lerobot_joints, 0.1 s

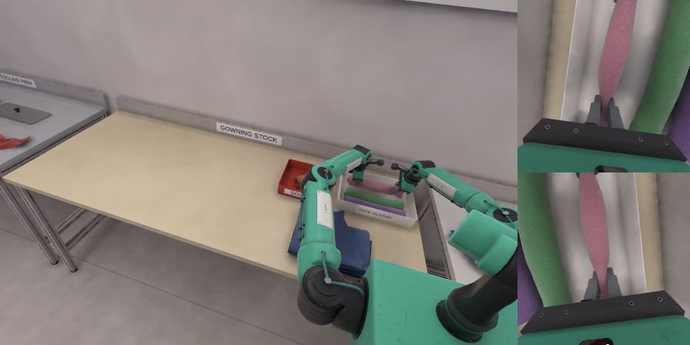R joints 95 4 -115 36 -65 57 -64, 871 -51 49, 33 21 -92, 94 1 34, 13. L joints 94 13 -108 42 -73 59 -64, 873 125 49, 33 -20 -92, -94 -1 -33, 12. Torso joints 533. Base. Camera -300 334 901, 76 20 -62, 31 -95 7
{"right_j1.pos": 95.4, "right_j2.pos": 3.7, "right_j3.pos": -115.5, "right_j4.pos": 36.3, "right_j5.pos": -65.0, "right_j6.pos": 56.8, "right_j7.pos": -63.9, "right_grip.pos": 12, "left_j1.pos": 93.9, "left_j2.pos": 12.7, "left_j3.pos": -107.7, "left_j4.pos": 42.1, "left_j5.pos": -73.5, "left_j6.pos": 58.8, "left_j7.pos": -64.0, "left_grip.pos": 11, "t1.pos": 533.2, "forward.pos": 0.0, "left.pos": 0.0, "turn_left.pos": 0.0}

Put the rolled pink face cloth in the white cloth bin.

{"right_j1.pos": 95.2, "right_j2.pos": 4.4, "right_j3.pos": -115.4, "right_j4.pos": 37.8, "right_j5.pos": -64.8, "right_j6.pos": 57.4, "right_j7.pos": -63.2, "right_grip.pos": 7, "left_j1.pos": 93.8, "left_j2.pos": 13.4, "left_j3.pos": -107.8, "left_j4.pos": 43.7, "left_j5.pos": -73.4, "left_j6.pos": 59.3, "left_j7.pos": -63.1, "left_grip.pos": 8, "t1.pos": 533.3, "forward.pos": 0.0, "left.pos": -0.1, "turn_left.pos": 0.0}
